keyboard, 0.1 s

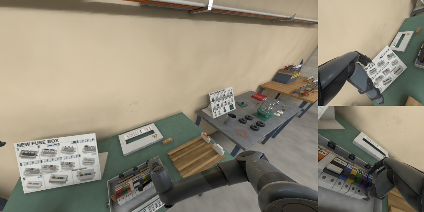R -34 679 296, 2 100 4, -29 -3 96, 23, tips 16 20 123, 26 74 125, 6 45 64, -14 42 56. L -545 303 164, 0 100 0, -1 0 -100, 96, tips 17 13 122, 29 -106 123, 6 -107 125, -18 -107 121. Base. Head -14 34. Camera 1605, 0 56 83, 100 0 0

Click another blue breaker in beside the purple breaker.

R> f1 x15
